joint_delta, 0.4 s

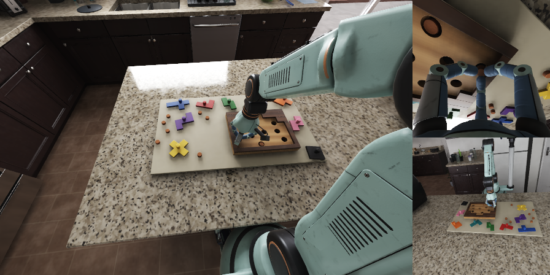R joints -2 4 123 5 45 -89, 351 27 45, -1 7 -100, 6 100 7, 13, tips 0 -15 133, 12 8 132, -12 6 133. Torso joints 235. Base. Camera 44 202 554, 54 -6 -84, -11 -99 0

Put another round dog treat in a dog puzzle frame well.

R500500501500499500505t500496500i503502500m497502500 B500500500
